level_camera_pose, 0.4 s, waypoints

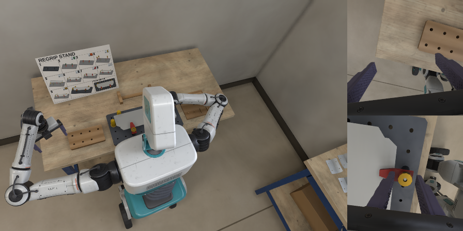R 135 1257 659, -1 100 0, 36 1 -93, 45. L -444 1159 446, 0 100 1, 71 0 70, 128. Base. Camera 1328, 13 87 48, 99 -15 0
R534814415499600500536501407045 L389790361500600501571500570128 B500500500

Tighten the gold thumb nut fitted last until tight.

R534814415499600500566501425045
